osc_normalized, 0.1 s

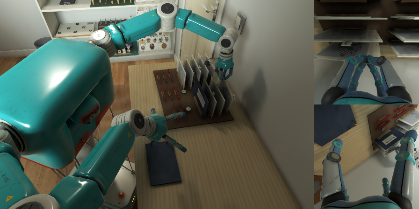R 431 28 976, 37 59 -72, 49 53 69, 126, tips 0 -73 123, 94 0 111, 0 72 123, -94 0 110. L 582 475 904, 11 6 -99, -96 28 -9, 4, tips 0 7 123, 8 0 124, 0 -10 124, -10 0 123. Base. Camera 526 -369 1549, -22 64 -74, 94 33 0

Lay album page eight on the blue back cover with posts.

[-0.002, 0.001, 0.000, 0.000, 0.000, 0.000, -1.00, 0.000, 0.000, 0.000, 0.000, 0.000, 0.000, 0.000, 0.000, 0.000, 0.000, 0.000, 0.000, -0.007, -0.003, 0.155, 0.000, 0.000, 0.000, 1.00, 0.000, -0.018, -0.021, -0.027, 0.000, -0.032, 0.000, 0.023, -0.031, 0.022, 0.000, -0.030, 0.000, 0.000, 0.000]
